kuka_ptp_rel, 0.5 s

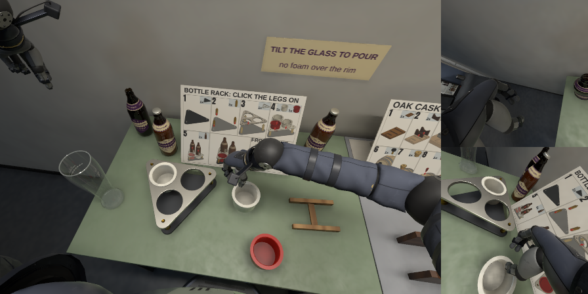R joints 56 26 -88 99 47 -56 30, 447 12 968, -14 -9 -99, 63 76 -16, 30, tips 15 24 124, 23 69 125, 6 69 125, -10 40 66, -21 39 60. L joints 91 76 -85 90 60 -85 63, 528 550 1231, -12 -2 -99, -64 -77 9, 31, tips 15 -24 124, 24 -69 125, 7 -70 126, -10 -40 66, -22 -39 59. Torso joints 897. Base. Head 9 54. Camera 122 12 1599, 57 9 -81, 15 -99 0

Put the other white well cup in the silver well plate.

R: PTP_REL {A1 -1.68, A2 -0.16, A3 -0.52, A4 -2.36, A5 -1.04, A6 2.30, A7 -1.11}
L: GRIP(31.1)
